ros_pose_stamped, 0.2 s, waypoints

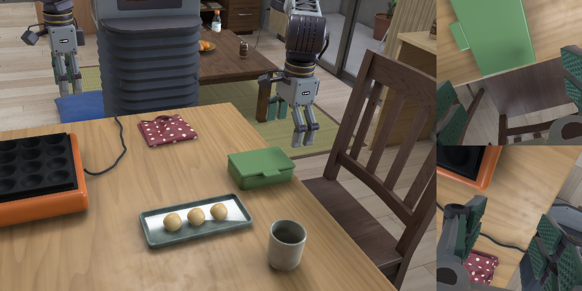R 452 -290 162, 0 -1 -100, -100 -9 0, 62. L 744 169 116, -1 0 -100, -100 1 1, 112. Camera 1435 -303 589, -77 33 -54, 36 93 5
right_pose: {position: {x: 0.4515, y: -0.2896, z: 0.1621}, orientation: {x: 0.740, y: -0.673, z: 0.002, w: 0.002}}
right_gripper: {position: 0.0621}
left_pose: {position: {x: 0.7441, y: 0.1689, z: 0.1155}, orientation: {x: 0.704, y: -0.710, z: -0.002, w: 0.002}}
left_gripper: {position: 0.1119}

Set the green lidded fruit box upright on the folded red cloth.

right_pose: {position: {x: 0.4512, y: -0.2898, z: 0.1626}, orientation: {x: 0.740, y: -0.673, z: -0.001, w: 0.002}}
left_pose: {position: {x: 0.7405, y: 0.1596, z: 0.0655}, orientation: {x: 0.706, y: -0.708, z: 0.000, w: 0.000}}
